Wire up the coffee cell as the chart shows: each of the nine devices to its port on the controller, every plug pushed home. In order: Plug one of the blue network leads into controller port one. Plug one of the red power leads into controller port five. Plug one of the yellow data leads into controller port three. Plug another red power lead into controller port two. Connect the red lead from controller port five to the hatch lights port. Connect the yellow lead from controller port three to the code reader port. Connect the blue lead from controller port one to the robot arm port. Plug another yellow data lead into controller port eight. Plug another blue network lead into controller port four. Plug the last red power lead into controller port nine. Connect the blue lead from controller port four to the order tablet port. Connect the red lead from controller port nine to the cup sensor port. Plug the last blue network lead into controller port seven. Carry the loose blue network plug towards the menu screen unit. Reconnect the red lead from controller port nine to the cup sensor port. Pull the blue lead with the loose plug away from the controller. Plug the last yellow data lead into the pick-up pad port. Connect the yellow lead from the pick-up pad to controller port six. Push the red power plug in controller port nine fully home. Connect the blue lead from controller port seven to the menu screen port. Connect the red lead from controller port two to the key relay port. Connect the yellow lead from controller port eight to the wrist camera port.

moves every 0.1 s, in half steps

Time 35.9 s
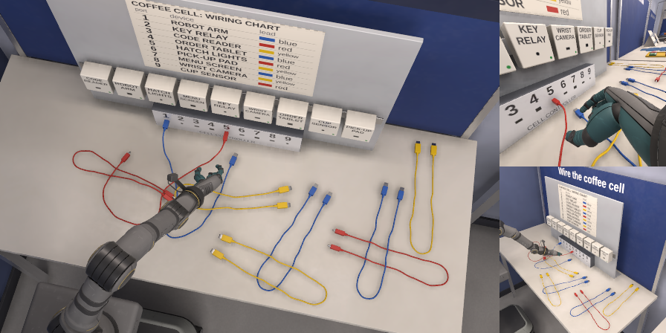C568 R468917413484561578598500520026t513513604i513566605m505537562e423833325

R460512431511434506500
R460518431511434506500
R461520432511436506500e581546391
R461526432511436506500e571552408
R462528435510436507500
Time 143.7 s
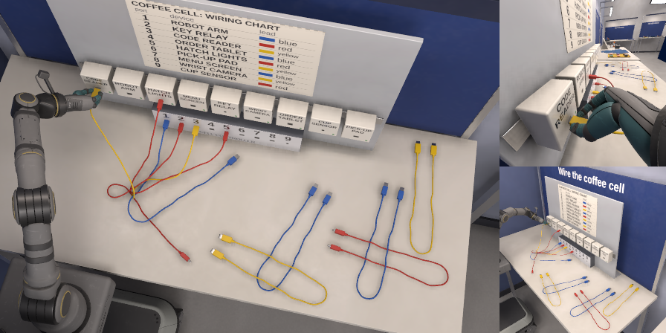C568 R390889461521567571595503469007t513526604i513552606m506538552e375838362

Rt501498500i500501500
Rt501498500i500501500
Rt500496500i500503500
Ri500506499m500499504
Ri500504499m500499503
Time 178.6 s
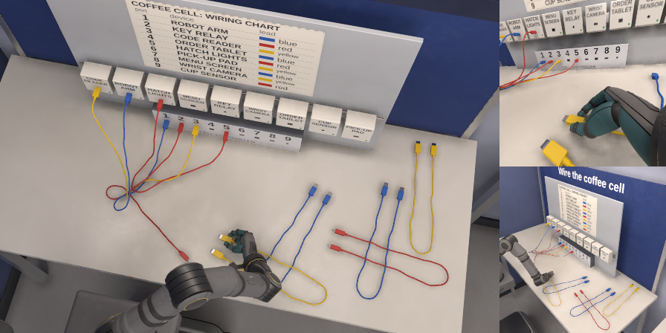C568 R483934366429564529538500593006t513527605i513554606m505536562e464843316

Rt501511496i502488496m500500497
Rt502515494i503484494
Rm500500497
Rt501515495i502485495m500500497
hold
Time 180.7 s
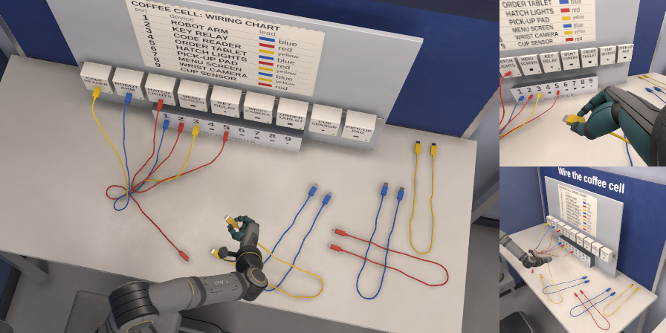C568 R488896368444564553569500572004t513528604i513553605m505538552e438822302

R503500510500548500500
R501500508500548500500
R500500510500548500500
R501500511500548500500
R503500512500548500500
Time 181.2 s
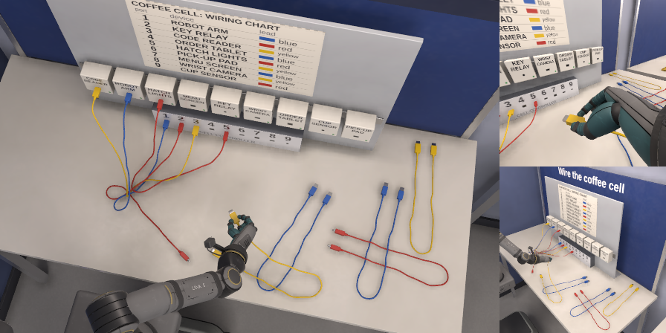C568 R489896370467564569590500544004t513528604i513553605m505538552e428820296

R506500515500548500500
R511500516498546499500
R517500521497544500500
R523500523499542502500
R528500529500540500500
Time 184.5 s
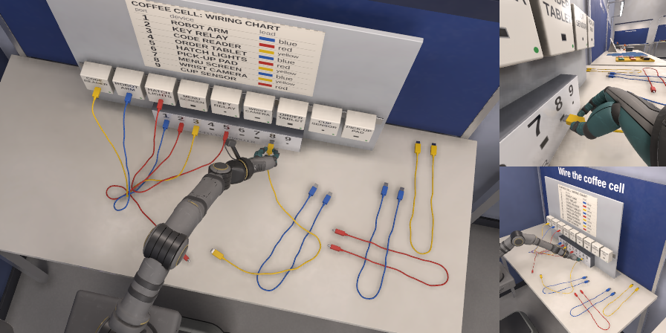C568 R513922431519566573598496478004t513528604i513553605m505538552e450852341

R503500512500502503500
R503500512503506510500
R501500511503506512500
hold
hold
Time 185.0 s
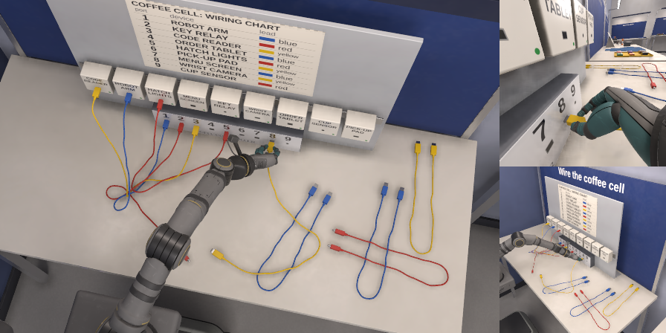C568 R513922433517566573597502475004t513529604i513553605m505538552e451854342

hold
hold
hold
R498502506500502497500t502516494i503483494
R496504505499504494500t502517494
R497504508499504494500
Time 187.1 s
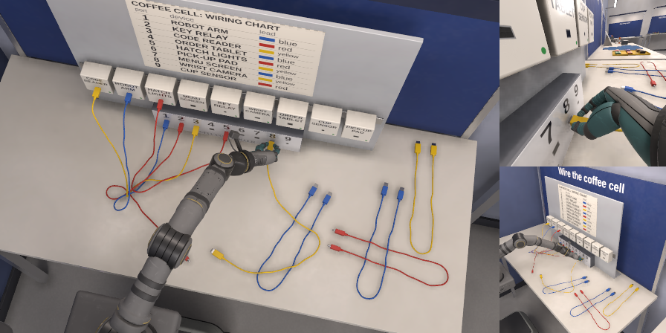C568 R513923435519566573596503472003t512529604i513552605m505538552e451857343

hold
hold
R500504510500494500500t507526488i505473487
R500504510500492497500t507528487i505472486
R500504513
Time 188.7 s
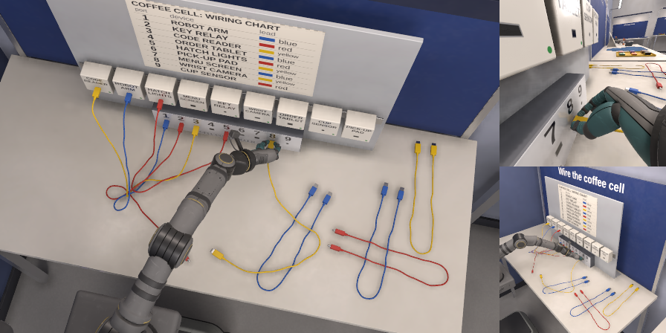C568 R514923436517566573597502476003t514529604i513553605m505538552e452857343

Rt504518493
Ri502481492
Rt503517494i498480492
Rt501516494i498485494
hold
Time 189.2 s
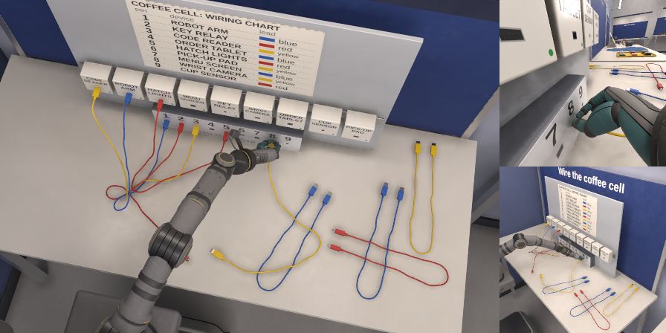C568 R514922437517565574597501476000t514534603i514549604m505538552e452857343

hold
R497508500
R496508495t500511495i501487495
R495508486
R494508478t500510496i501488495
R492508471
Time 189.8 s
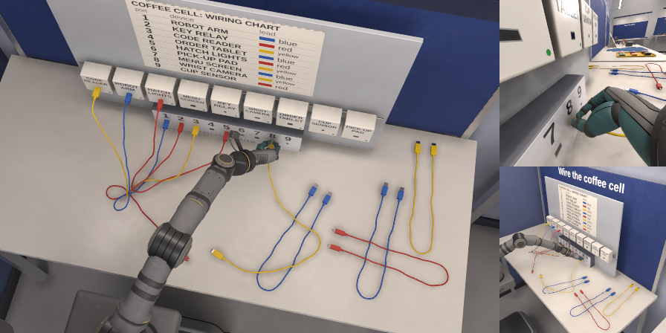C568 R514922435517565574597501476000t515534603i514550605m505538552e451856343

R492508468
R492506468
R492506474t500510496i501488495
hold
hold
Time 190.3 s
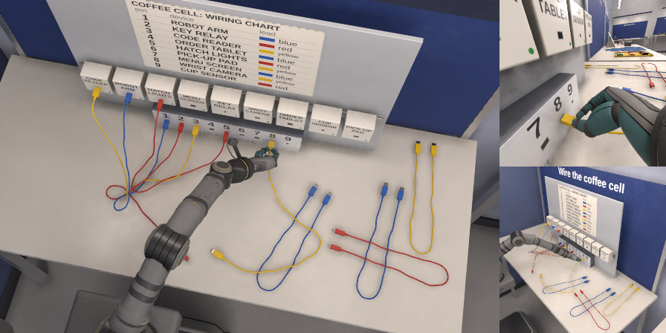C568 R513923430517565574597502476000t515534603i514550605m505538552e450852341

hold
hold
hold
R498502499
hold
R498500499499500502500
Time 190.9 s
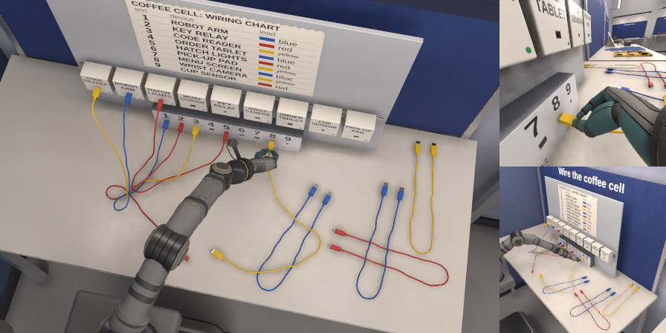C568 R512923430517566573597502476000t514534603i513549604m505538552e450851340

R498496499492498504500
R499492502485496506500
R499490502484494508500t500508496i502490496
R500490503488494506500t500506497
R502494501492496504500t500507498i501491497
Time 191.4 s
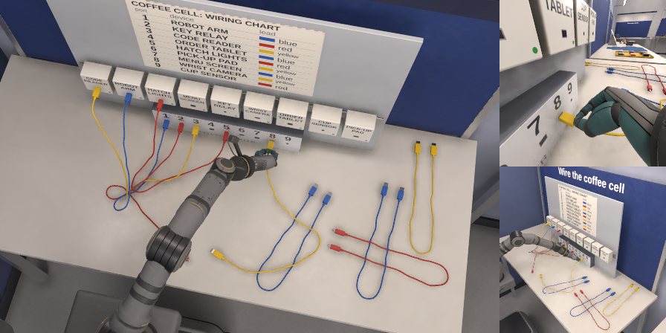C568 R512922430512572568598504478000t514537601i514546603m505538552e452851339

Rt500507498
Rt498496503i499503502m500499510
Rt499498502i500501502
Rt499500502
Rt499492500i499505500m500500502
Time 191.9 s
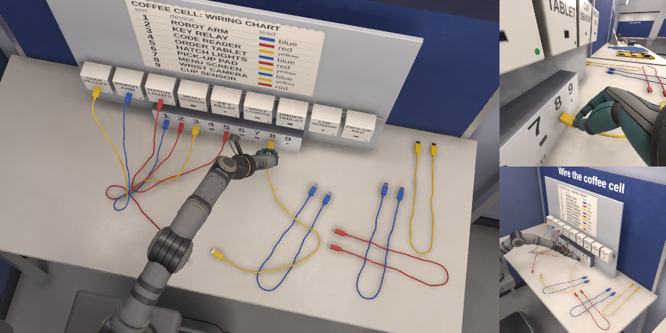C568 R512921430511573567598504479000t513535604i514547605m505536562e452851339

Rt500486500i499513500m500500501
hold
Ri499507500
Ri500501500
hold
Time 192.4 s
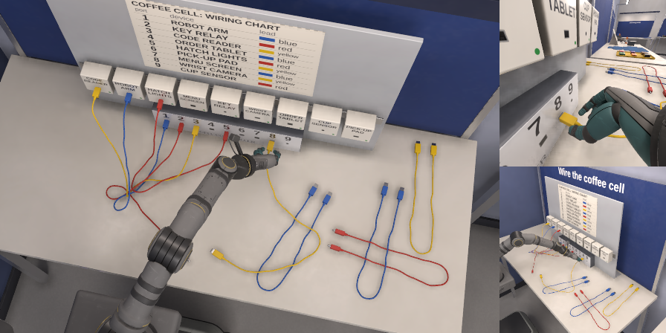C568 R512922430511573567598504479013t513521604i513558605m505536563e452851339

hold
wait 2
R500500500501500498500
R500508500508500496500
R500514500515502491500
R500518500519502489500
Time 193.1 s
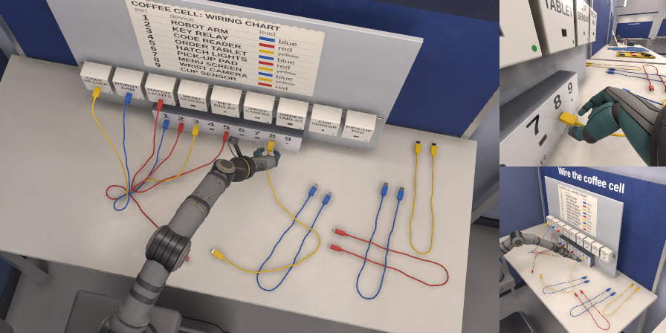C568 R512923430514569571598502479014t513521604i513558605m505536563e451851340

R500516500517500491500
hold
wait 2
R500500500
hold
hold
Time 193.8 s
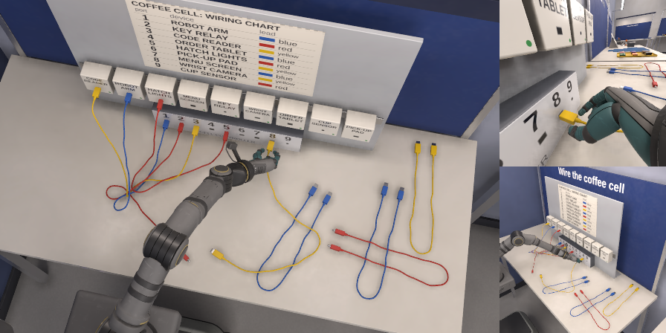C568 R512924430516565575598500479014t513521604i513558605m505536563e449852341

Rt500505500i500495500
hold
Rt500505500i500495500
Rt499504500i500495500
Rt500504500i501494500
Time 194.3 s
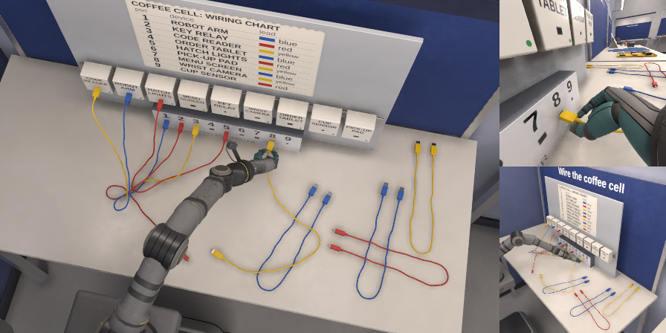C568 R512924430516565575598500479005t513527605i513552606m505536563e449852341

Rt500502500i500499500
Rt501504499i501495498m500500499
Rt501508497i501491496m500500498
Rt501511496i502487495m500500497
Rm500500497
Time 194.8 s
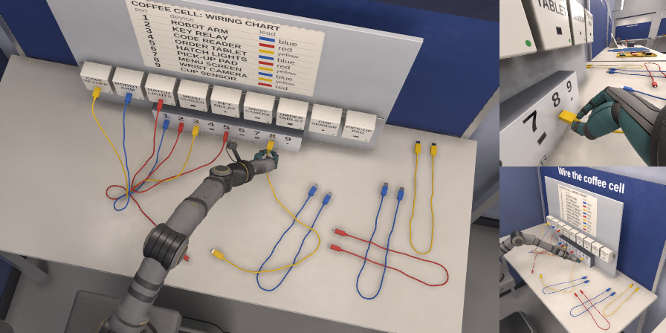C568 R512924430516565575598500479001t513530604i513549605m506537560e449852341

Rm500500497
Rt501511496i502488496m500500497
hold
Rm500500497
hold
hold
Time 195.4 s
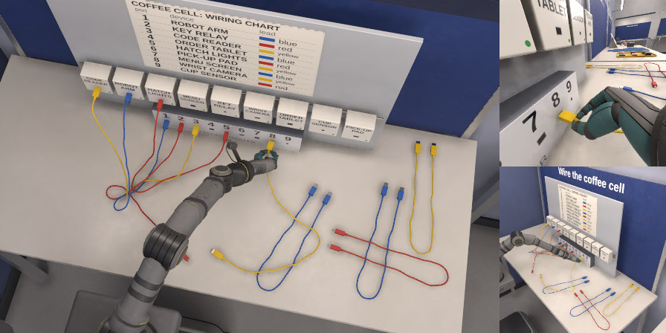C568 R512924430516565575598500479000t513530603i513549605m506537555e449852341

R502496504m500500498
R502494507
hold
R501496508m500501499
R500500510
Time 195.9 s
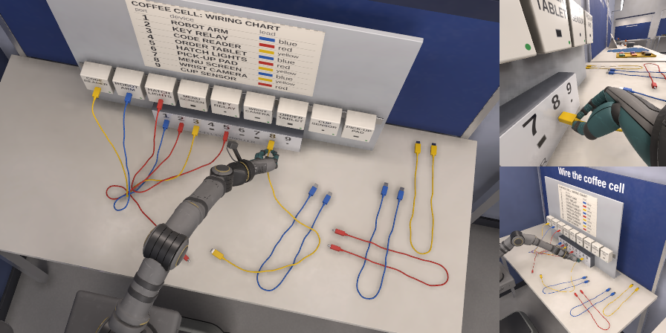C568 R513924430516565575598500479000t512531603i513549605m506537553e449852341

R500500513
Rt502507498i502491497
R499500512t502503499i501495498m500500501
Ri501494498m500499502
Rt502505499i501492498
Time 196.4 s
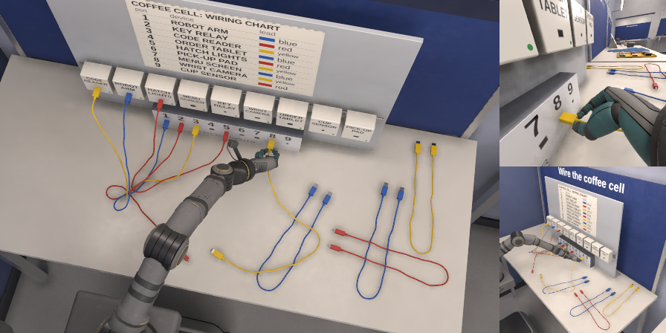C568 R513924431516565575598500479001t511530603i513550605m506537555e450853341

Rt503506498i502491497
R498502509t503507498i502489497
Rt503508498i502488496
Rt503509498i502487496m500501499
R500500507t503507498i502489496m500501500
R498500503t503500500i501497499m500500502
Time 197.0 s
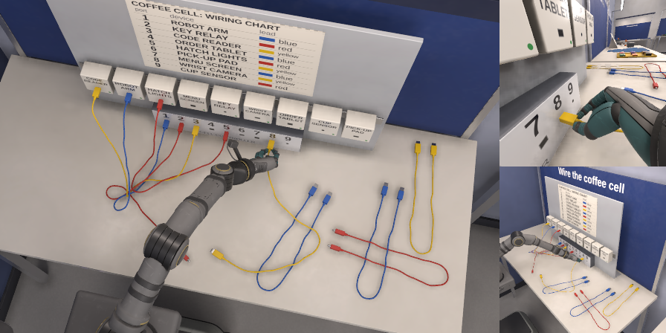C568 R513924431516565575598500479001t510531603i513550605m506537554e450853342

R497500500t503492501i500505500m499500504
R498500496t502489501i499508500
R499500492t502489501i499508500m500500502
R501500486m500500502
R501500486t500498500i500502500
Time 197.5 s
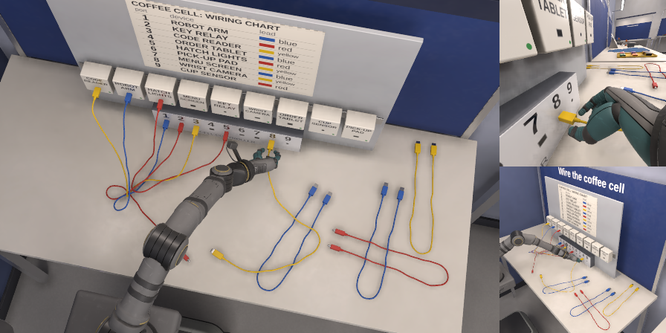C568 R513924430516565575598500479016t513520604i512559605m505537559e449851341

Rm500500502
Ri500499500m500500502
hold
hold
R497482478500502500500m500500501
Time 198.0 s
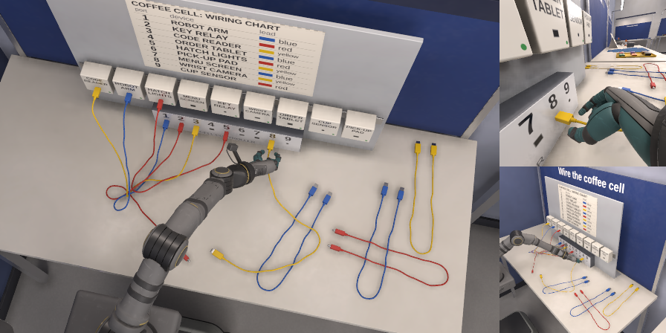C568 R513924428516565575598500479016t513519604i513559605m505537561e449851340

R497464452500504500500
R513456421500510500500
R533462402500516500500
R557476393500524500500m500500501
R571490391500530500500
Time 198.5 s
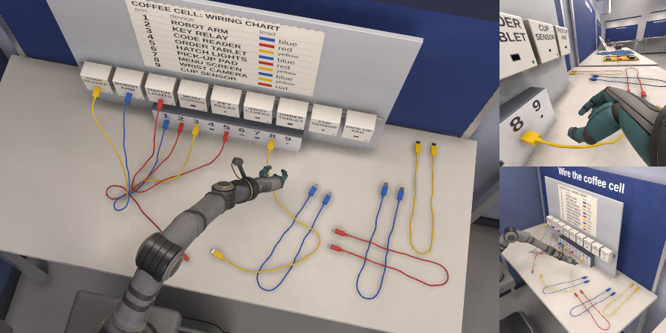C568 R519916411524564573595500469016t513519604i513559605m505537562e448841332

R579500394500532500500
R579510397500532500500
R574524413500528500500
R564540433498524499500
R544546463498516499500
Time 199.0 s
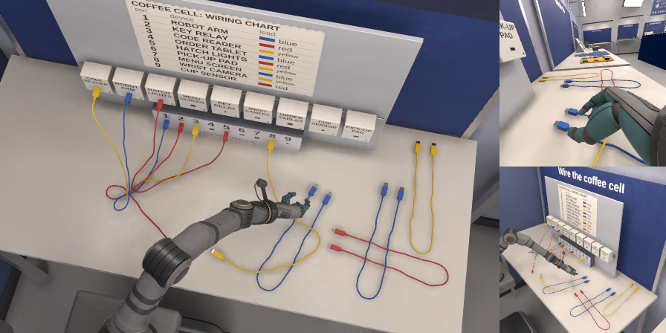C568 R535921392538564566587500450016t513519604i513559605m505537562e452841329

R525542487
R510526500
R505512504
hold
hold
hold
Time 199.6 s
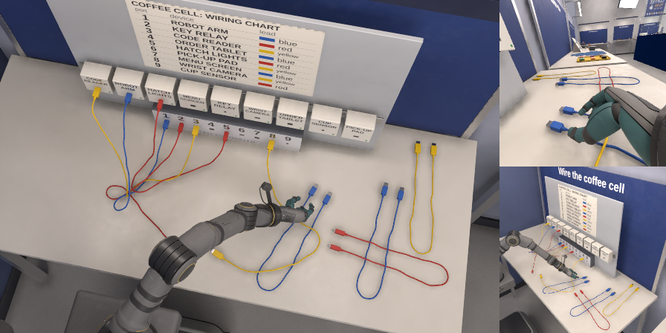C568 R537925391540564565585500448016t513519604i513559605m505537562e455845331

R509504517
R520508533502502501500
R528518549
R531524552
R524532544
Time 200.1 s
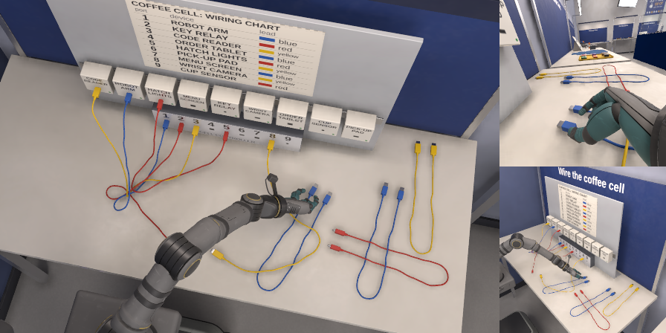C568 R542929399540564565585500447016t513519604i513559605m505537562e457851335

R518536529
R509532517500500500500
R504524508
hold
R500506500
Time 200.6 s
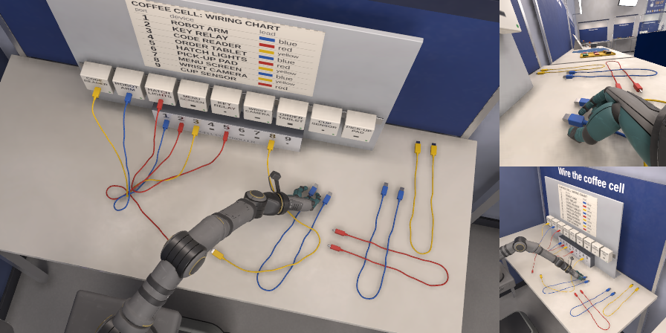C568 R543934402540564565585500447016t513519604i513559605m505537562e459858338

hold
hold
Rt500502500i500497500
Rt500505500i500495500
Ri500495500
Rt500504500i500495500
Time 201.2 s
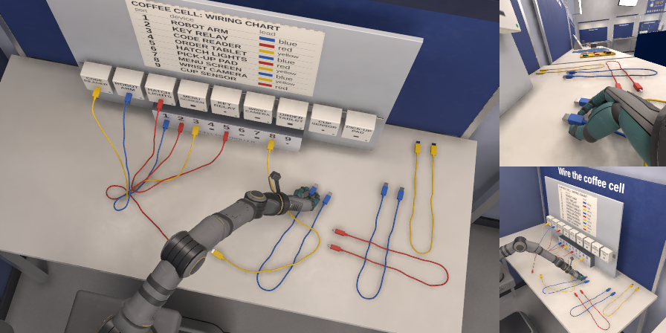C568 R543934402540564565585500447010t513523604i513554605m505537562e459859338

Rt500504500i501495500
Ri501494500
Rt500504500i501494500
Rt500502500i500497499
Rt500507498i501493497m500500498
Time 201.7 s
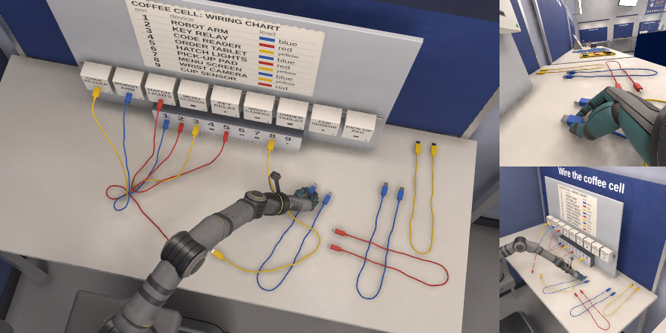C568 R543934402540564565585500447006t513525605i513550606m505537563e459859338

Rt501512496i502488495m500500497
Rt501514495i502488495
Rt501514495i502487495m500500497
Rt501511496i502489496
Rt501507498i501493498m500500497
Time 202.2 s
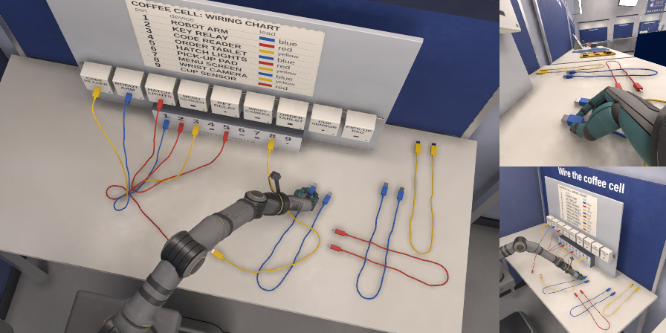C568 R543934402540564565585500447004t513527604i514549605m505537558e459859338

Rt500506499i500494499
Ri500494498m500500497
hold
R495484496
R486456492
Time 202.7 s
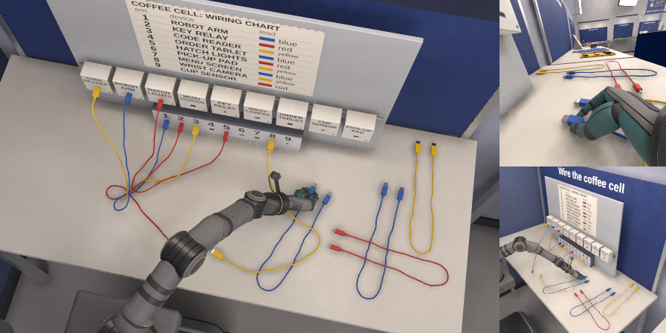C568 R543933402540564565585500447005t513526605i513550605m505537555e459858338

R464430495500498500500
R434418504500492500500
R405426518498488499500t501507498i501493498
R387438532498486499500t501509497i501492497m500500499
R378452540499484502500t502510497i502490497
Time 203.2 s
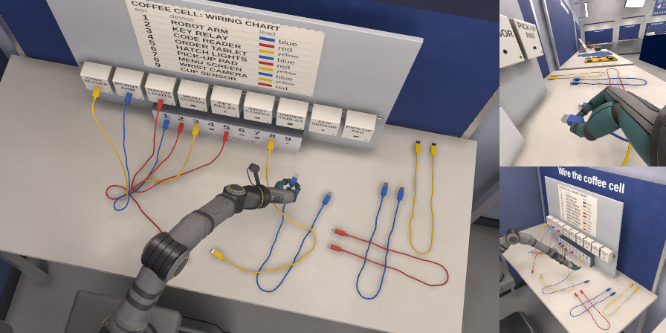C568 R526918404536564568588500453004t513527604i513550605m505537554e451844334

R376462543499484502500t502511496i502489496m500501498
R373470547499484502500t502512496i502487496
R372480548500484500500t502513496i502486495
R369492548500482500500
R371504547500482500500t501509498i502490497
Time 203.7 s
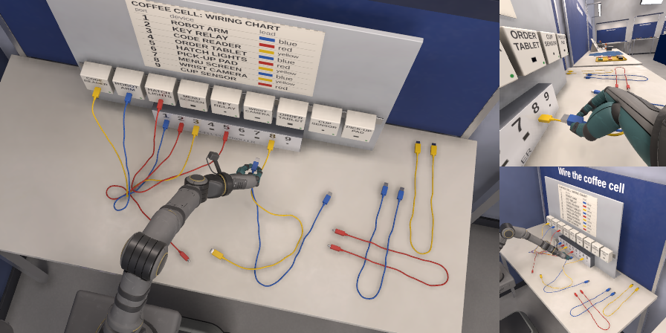C568 R499913414528564571593500464004t513527604i513549606m505538553e440836332

R372514548500482500500t501505499i501494498
R374520549500484500500m500499501
R379528553500484500500t501506498
R388532563499484502500
R412532571499488502500
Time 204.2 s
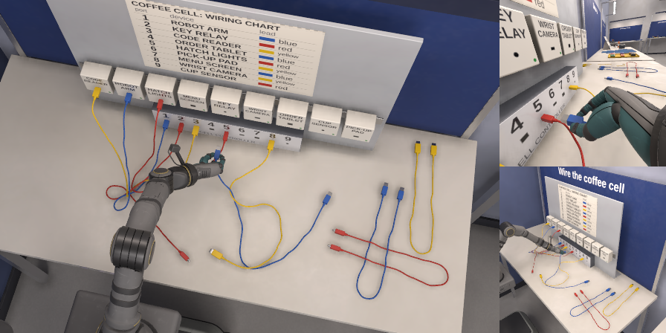C568 R473918426519565574597500476005t513526604i513550606m506537554e433838336

R446530577500492500500
R475524569500494500500
R496518555t501508498i501492497
R503510535502498501500t501509498i501491497
R504504518t501508498i501492497
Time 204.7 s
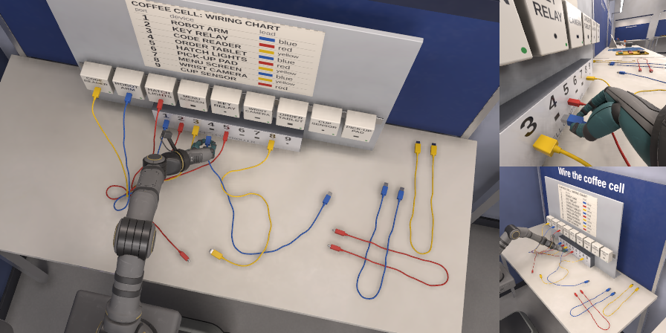C568 R468923438516565574598500479004t513526604i513549605m506537554e432847345

Rt501506498i501494498
hold
hold
Rt501506499m500500501
hold
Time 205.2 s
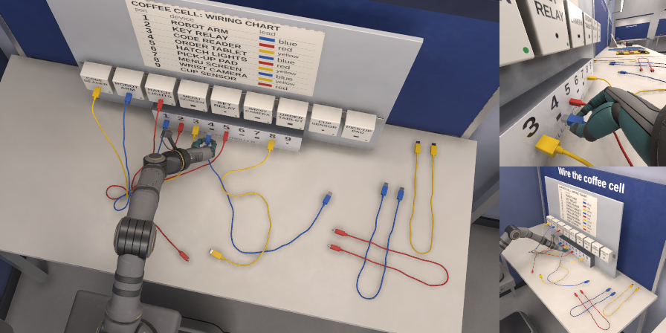C568 R468923439516564575598500479005t513526604i513550605m506537554e432847345

R503498502497504500500
R505500506490510500500
R504500511487510500500
R503500512490508500500
R501500511
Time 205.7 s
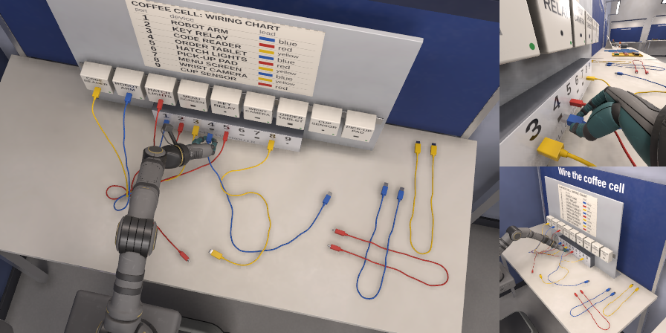C568 R468923440520569570597499474005t513526604i513550605m506537555e433850347

R504500511
R503500512
R503498512502502504500
R501498511502504504500
hold
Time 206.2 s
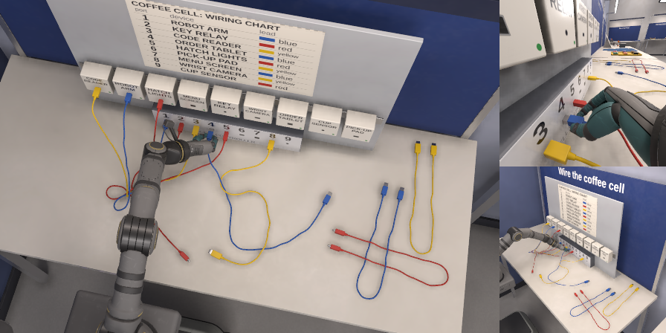C568 R469923442520569570596500472005t512526604i513550605m506537555e433852348

Rt501509498i501492498m500500499
R502500504t502510497i502490497
Rt502511497i502488496
Rt503512496i502486495m500501499
Rt503513496i502485495
Rt503514495i503485494
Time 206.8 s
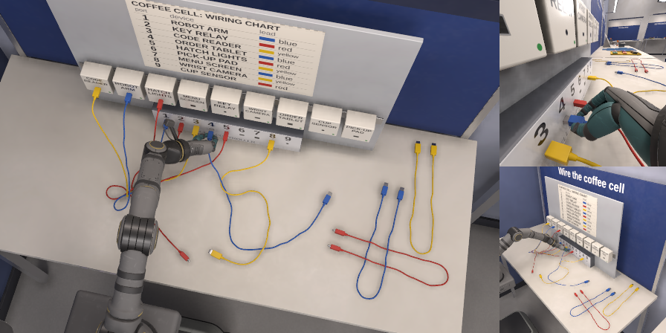C568 R469923442520569570596500471004t512527604i513550606m506538553e433853348

Rt504517494i504482492
R499502504502506504500t505525489i505474487
R495502506502510507500i501473486
R495502509t504525488i497473485
R498502509t507525489
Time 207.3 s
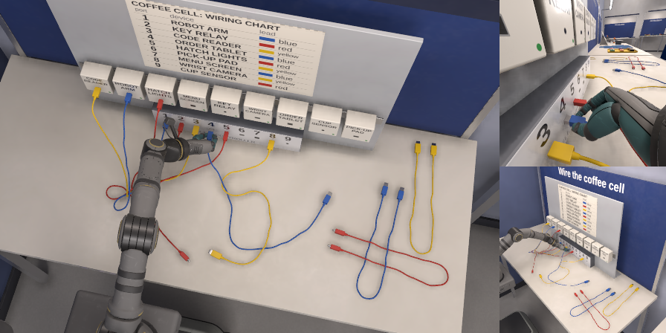C568 R469923443522569569595503467003t510529604i514549605m506538553e433854349

R501502511i504474486
R502502514
R502502514
R502502514t509526488
hold
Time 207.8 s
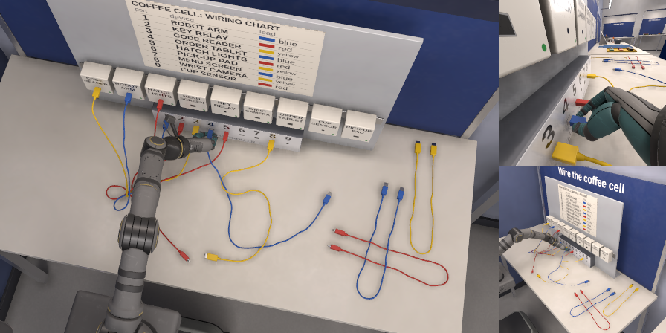C568 R469923444522569569594503467003t510528604i514549605m506538553e433856350

hold
hold
hold
R503504510500498500500
R503502510500494500500t511529486i506471484
R503502512t511529485i506470483
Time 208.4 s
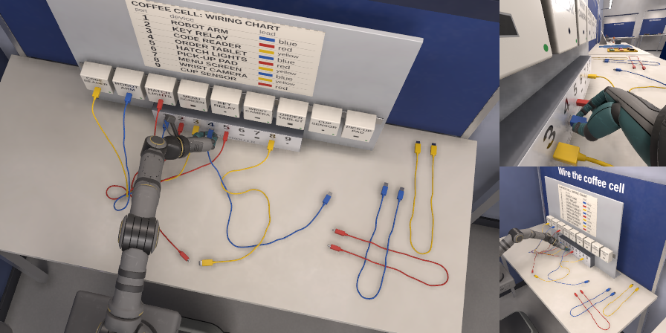C568 R469923445521569569595503468003t510529603i514549605m506538553e433856350

R503502515t511530485
hold
hold
hold
hold
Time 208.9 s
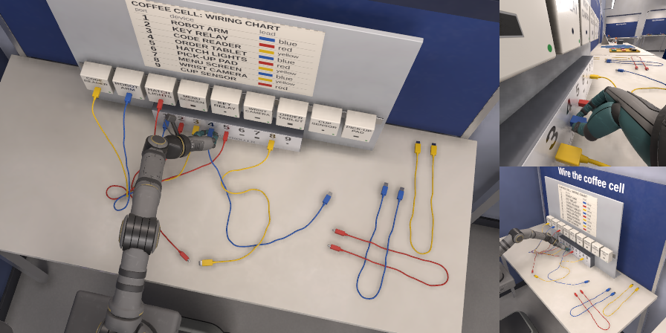C568 R469923446520569569595503469003t511529604i513549605m506538553e433856350

hold
R501504506t509523490i505477489
R500504503t503508497i501492497
R500502500t500499500i500501500
R500502497t500499500i500501500
R497502490t500498500i500501500
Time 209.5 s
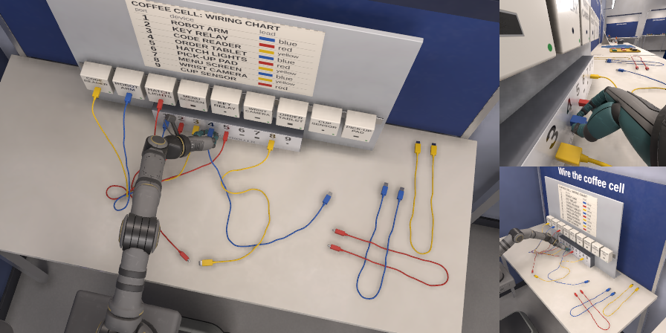C568 R469923446520569570595503469006t511527604i513552606m506538553e433856350

R496500482t500498500i500501500
R497498478t501494500i500505499m500500501
R498496476t501494500i500507499m500501503
R500498480t501495501m500499504
R499498484m500500505
